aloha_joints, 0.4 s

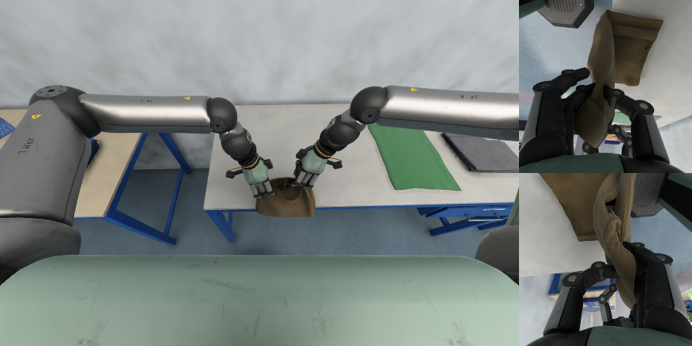R joints 96 50 -106 122 -60 6 -18, 436 -128 1035, -3 35 -94, -100 0 3, 0, tips 0 12 123, 23 25 147, 0 17 148, -23 25 146. L joints 86 27 -96 117 -64 -5 -2, 411 -27 1021, -3 -36 -93, 100 0 -4, 0, tips 0 1 139, 23 -31 147, 0 -16 147, -23 -25 147. Torso joints 853. Base. Head 0 58. Camera 124 -1 1565, 53 0 -85, 0 -100 0
[1.496, 0.469, -1.672, 2.035, -1.109, -0.079, -0.039, 0.00, 0.000, 0.001, 0.139, 0.023, -0.031, 0.147, 0.000, -0.016, 0.147, -0.023, -0.025, 0.147, 1.681, 0.875, -1.848, 2.122, -1.044, 0.106, -0.323, 0.00, 0.000, 0.012, 0.123, 0.023, 0.025, 0.147, 0.000, 0.017, 0.148, -0.023, 0.025, 0.146, 0.853, 0.000, 0.000, 0.000, 0.001, 1.013]

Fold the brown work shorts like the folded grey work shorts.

[1.466, 0.462, -1.686, 1.879, -1.069, -0.029, -0.181, 0.00, 0.000, -0.009, 0.133, 0.023, -0.031, 0.147, 0.000, -0.001, 0.142, -0.023, -0.025, 0.147, 1.640, 0.811, -1.861, 1.939, -1.013, 0.152, -0.433, 0.00, 0.000, 0.015, 0.121, 0.023, 0.025, 0.146, 0.000, 0.004, 0.145, -0.023, 0.025, 0.147, 0.853, 0.000, 0.000, 0.000, 0.000, 1.012]
